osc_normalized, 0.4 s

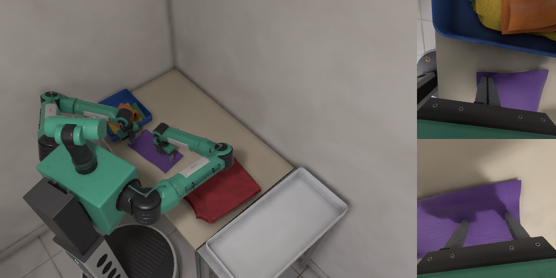R 484 10 14, -1 0 -100, -14 -99 0, 75. L 456 226 23, 0 0 -100, 95 -31 0, 2. Base. Camera -304 -755 1543, 52 33 -79, 53 -85 0

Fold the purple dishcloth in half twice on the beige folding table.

[0.000, 0.000, 0.000, 0.000, 0.000, 0.000, -0.36, -0.032, 0.028, 0.009, -0.009, -0.034, 0.001, 1.00, 0.000, 0.000, 0.000]
